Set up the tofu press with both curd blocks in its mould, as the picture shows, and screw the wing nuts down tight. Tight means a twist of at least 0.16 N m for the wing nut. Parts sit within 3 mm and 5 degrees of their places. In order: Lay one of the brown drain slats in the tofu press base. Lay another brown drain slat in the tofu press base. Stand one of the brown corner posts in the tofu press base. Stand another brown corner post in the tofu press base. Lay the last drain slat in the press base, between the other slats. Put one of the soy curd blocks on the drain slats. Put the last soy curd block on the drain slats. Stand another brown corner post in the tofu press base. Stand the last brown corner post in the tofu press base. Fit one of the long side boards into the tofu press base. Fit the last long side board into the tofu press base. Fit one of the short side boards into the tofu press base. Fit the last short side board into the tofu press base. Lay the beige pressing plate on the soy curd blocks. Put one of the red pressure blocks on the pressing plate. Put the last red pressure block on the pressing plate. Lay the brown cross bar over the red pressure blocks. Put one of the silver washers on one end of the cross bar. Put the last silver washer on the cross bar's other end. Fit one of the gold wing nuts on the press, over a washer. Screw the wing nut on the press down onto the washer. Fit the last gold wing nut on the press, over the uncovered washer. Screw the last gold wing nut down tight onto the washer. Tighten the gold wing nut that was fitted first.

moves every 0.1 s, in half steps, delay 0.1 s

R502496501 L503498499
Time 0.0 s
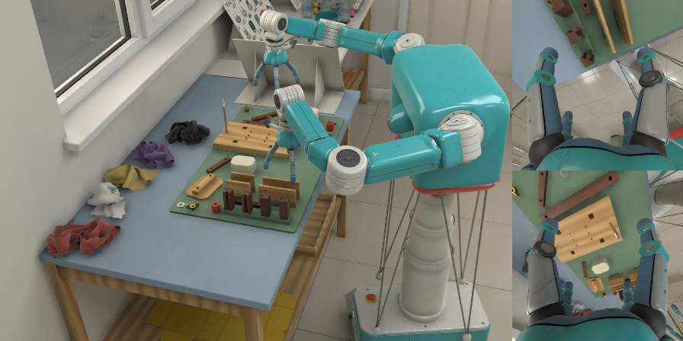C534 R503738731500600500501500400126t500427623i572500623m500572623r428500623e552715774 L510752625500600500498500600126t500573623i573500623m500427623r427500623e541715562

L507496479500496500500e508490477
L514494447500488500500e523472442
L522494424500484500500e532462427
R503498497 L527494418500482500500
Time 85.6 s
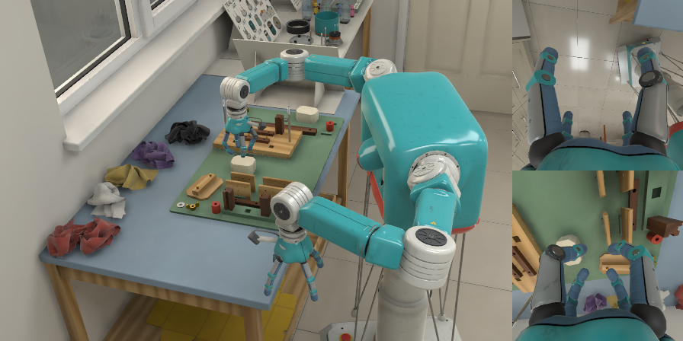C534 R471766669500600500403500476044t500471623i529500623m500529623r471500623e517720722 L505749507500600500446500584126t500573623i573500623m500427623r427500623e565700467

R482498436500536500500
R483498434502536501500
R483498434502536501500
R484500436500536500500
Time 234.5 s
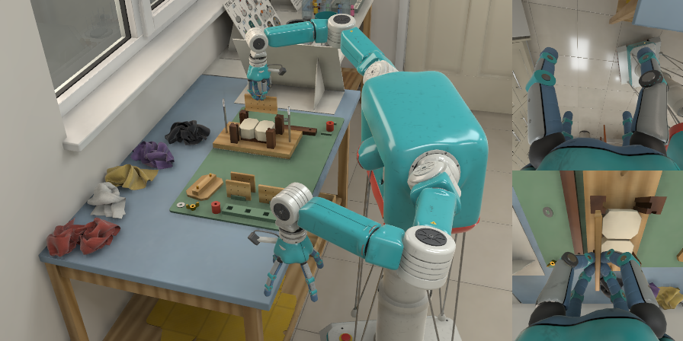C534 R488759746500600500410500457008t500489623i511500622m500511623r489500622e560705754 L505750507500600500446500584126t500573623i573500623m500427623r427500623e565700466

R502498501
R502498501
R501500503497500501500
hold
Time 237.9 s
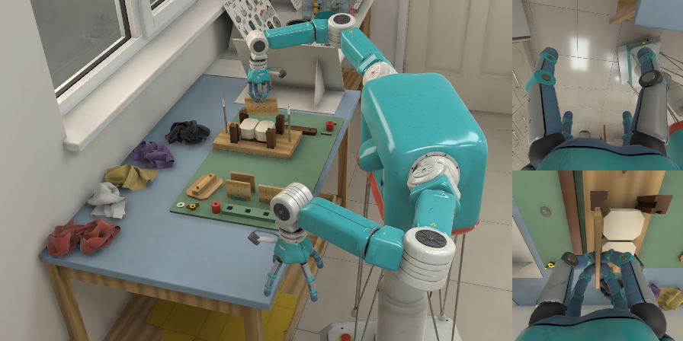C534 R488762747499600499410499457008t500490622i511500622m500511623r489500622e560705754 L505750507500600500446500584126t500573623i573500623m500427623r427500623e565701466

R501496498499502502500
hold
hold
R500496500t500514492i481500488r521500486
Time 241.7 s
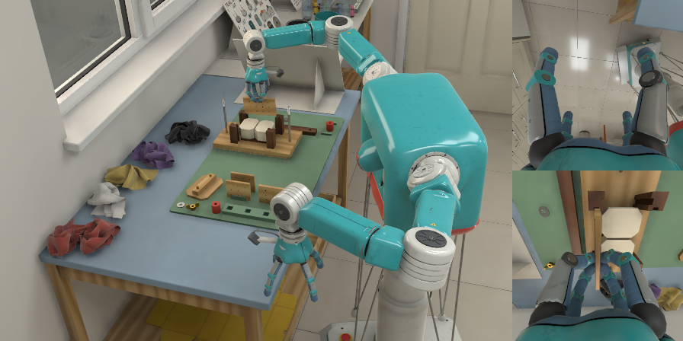C534 R486761746500600498409500458008t500489623i511500622m500511623r489500622e558706753 L505750507500600500446500584126t500573623i573500623m500427623r427500623e565701466

hold
R504494502
hold
hold
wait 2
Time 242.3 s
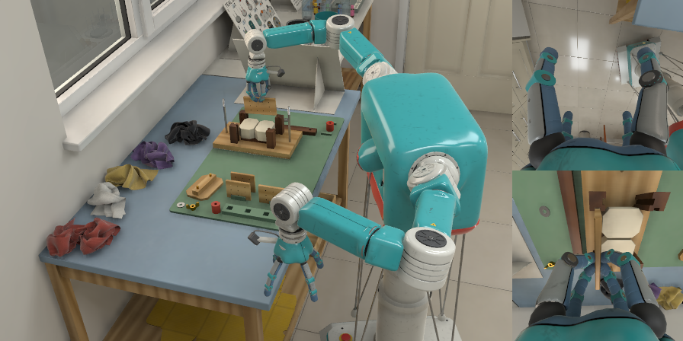C534 R487761747500600498409499458008t500489623i511500622m500511623r489500622e559706753 L505750507500600500446500584126t500573623i573500623m500427623r427500623e565701466

hold
R500500500
R500502500
R500504500
R502502501
R503502499
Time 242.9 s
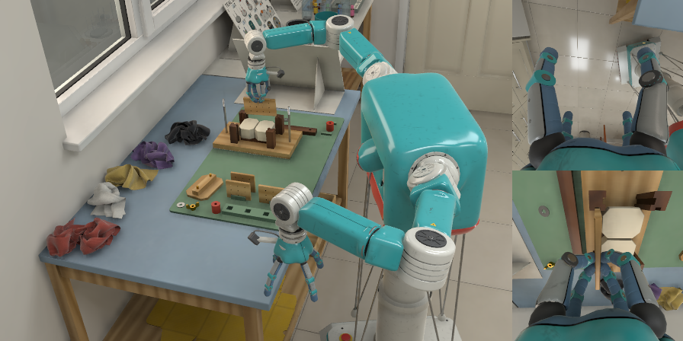C534 R486762747500600498409499458008t500489623i511500622m500511623r489500622e559706753 L505750507500600500446500584126t500573623i573500623m500427623r427500623e565701466

R503500499499500502500i482499489m500476484
R503502499501500503500
R503502499501500503500
R505502498501500503500
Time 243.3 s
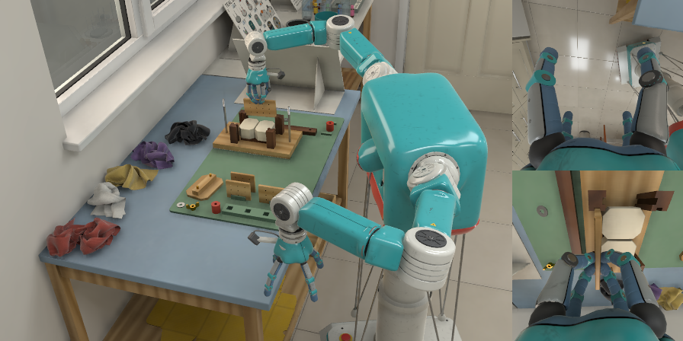C534 R487764747499600499409498458008t500489623i511500622m500511623r489500622e560706754 L505750507500600500446500584126t500573623i573500623m500427623r427500623e565701466

R505500498501500503500
R503500499501500503500
R503500499500498504500
R503502499
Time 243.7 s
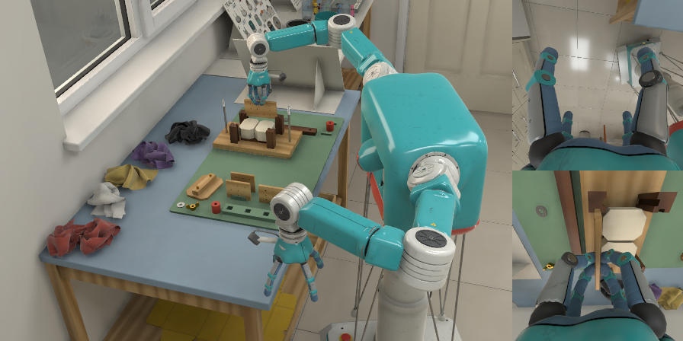C534 R487765746497600499409497458008t500489623i511500622m500511623r489500622e561705754 L505750507500600500446500584126t500573623i573500623m500427623r427500623e565701466

R504500500501500503500
R504500500
R503498499501500503500
hold
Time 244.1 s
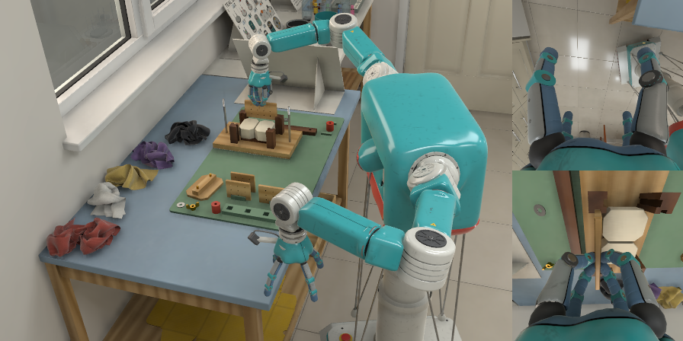C534 R488766746495600500410495457008t500489623i511500622m500511623r489500622e562705754 L505750507500600500446500584126t500573623i573500623m500427623r427500623e565701466

R502496501
hold
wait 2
R500500500
R500504500
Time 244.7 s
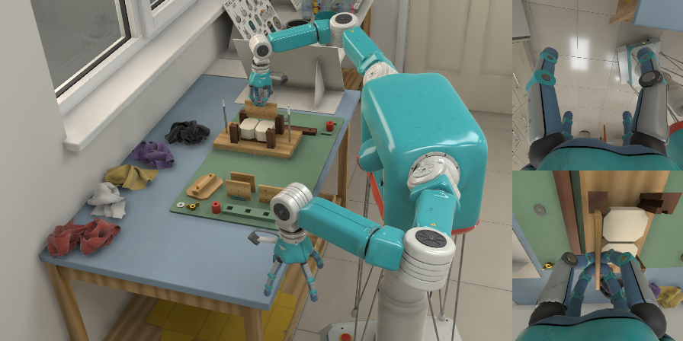C534 R488766746494600500410495457008t500489623i511500622m500511623r489500622e562705754 L505750507500600500446500584126t500573623i573500623m500427623r427500623e565701466

R500508500500502500500
R500508500
R501508498
R500506500
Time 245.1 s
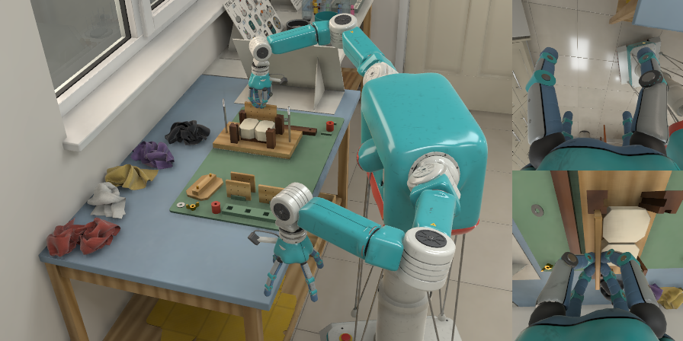C534 R487768746494600500409495458008t500489623i511500622m500511623r489500622e562706754 L505750507500600500446500584126t500573623i573500623m500427623r427500623e565701466

R500504500
R502504501
R502506501
R502508501
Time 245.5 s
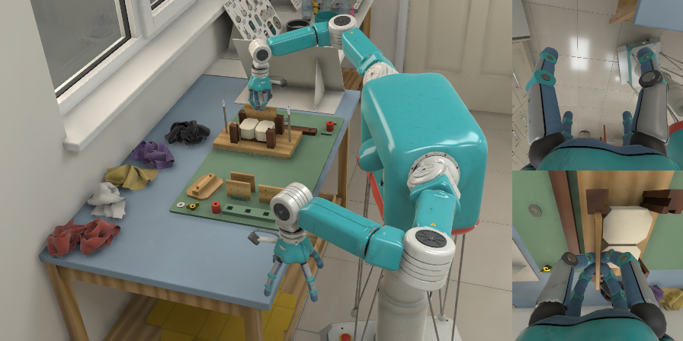C534 R487770746494600500409495458008t500489623i511500622m500511623r489500622e562706754 L505750507500600500446500584126t500573623i573500623m500427623r427500623e565701466

R500508500
R501506498
R503506499
R503506499
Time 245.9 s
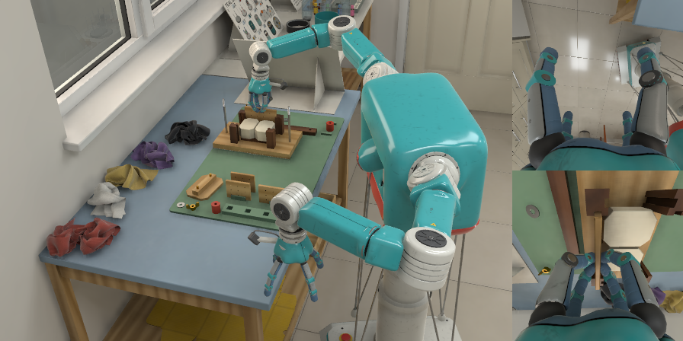C534 R487772746494600500409495458008t500489623i511500622m500511623r489500622e561707754 L505750507500600500446500584126t500573623i573500623m500427623r427500623e565701466

R501506498
R500506500
R500506500
R500506500t500513493i482499489r522499485
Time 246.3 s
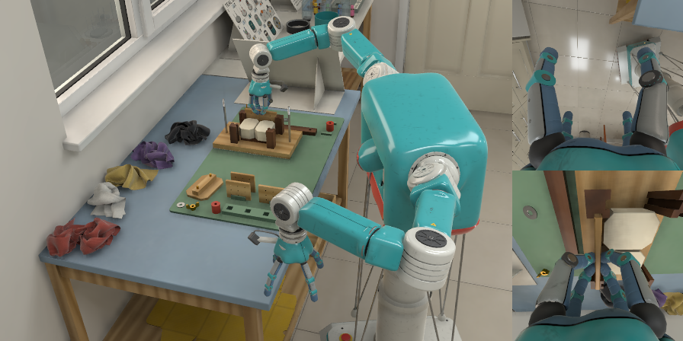C534 R487774746494600500409495458008t500489623i511500622m500511623r489500622e561708754 L505750507500600500446500584126t500573623i573500623m500427623r427500623e565701466

R500506500
R502508501
R502508501
R502504501
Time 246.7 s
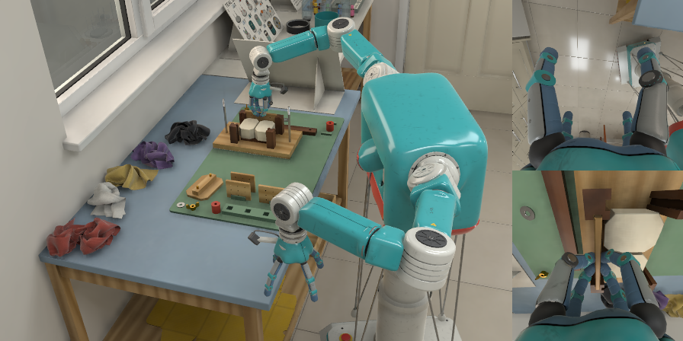C534 R487777746494600500409495458008t500489623i511500622m500511623r489500622e561709754 L505750507500600500446500584126t500573623i573500623m500427623r427500623e565701466

R502502501
R500502500
R500502500
R502500501
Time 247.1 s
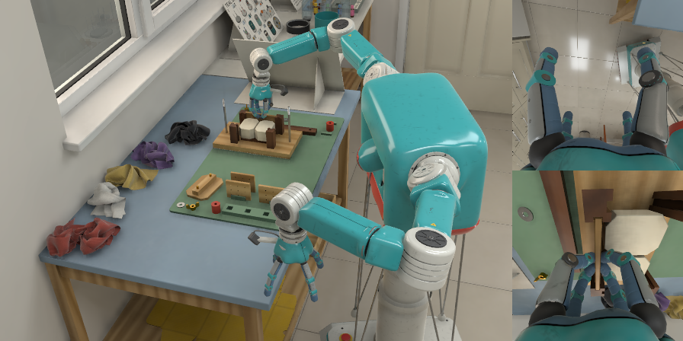C534 R487778746494600500409495458008t500489623i511500622m500511623r489500622e561709754 L505750507500600500446500584126t500573623i573500623m500427623r427500623e565701466

R502500501
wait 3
Rt500508496i489500494m500485491r514500492
Rt500501499i498500499m500497499r503500499
Rt500499500i501500500m500501500r499500500
Rt500497500i502500500m500502500r497500500
Rt500497500i503500500m500503500r496500500
Rt500494500i506500500m500507500r494500500
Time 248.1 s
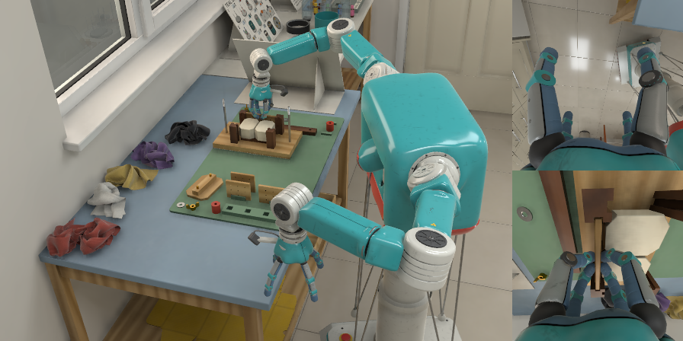C534 R487779746494600500409495458013t500487623i514500622m500513624r486500623e561710754 L505750507500600500446500584126t500573623i573500623m500427623r427500623e565701466

Rt500486500i515500500m500514499r486500500
Rt500488500i513500501r489500500
Rt500493500i507500501m500508500
Rt500499500i503500501m500503500r498500500
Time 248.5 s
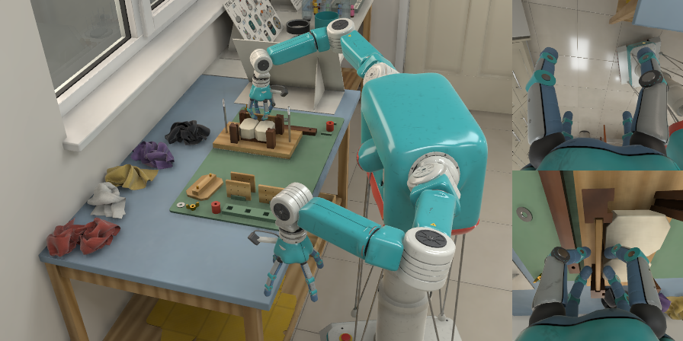C534 R487779746494600500409495458037t500474623i525500622m500525623r475500623e561710754 L505750507500600500446500584126t500573623i573500623m500427623r427500623e565701466

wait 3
Ri502500501
hold
hold
R502486501
R502472501
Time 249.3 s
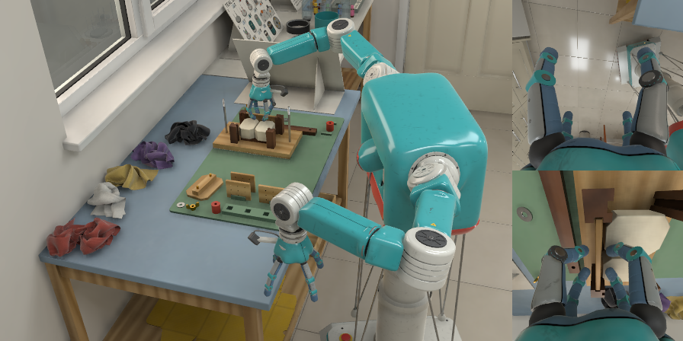C534 R488778746494600500409495458039t500474623i526500623m500526623r474500623e561709754 L505750507500600500446500584126t500573623i573500623m500427623r427500623e565701466

R500454496500500500500
R496448483i499500500
R488462462
R482482442
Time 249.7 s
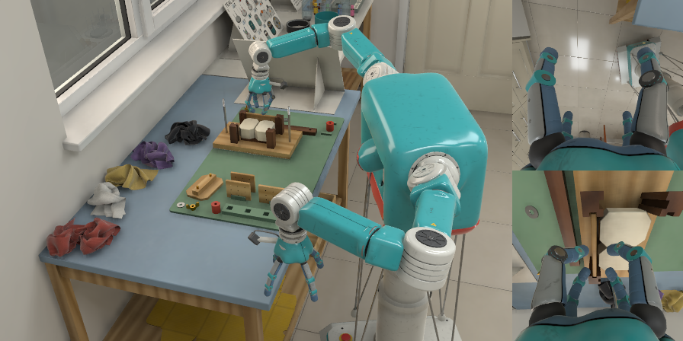C534 R486769742494600500409495458039t500474623i526500624m500526623r474500623e560707754 L505750507500600500446500584126t500573623i573500623m500427623r427500623e565701466

R479492432
R478496431
R478498429499500497500
R483498429e458514482
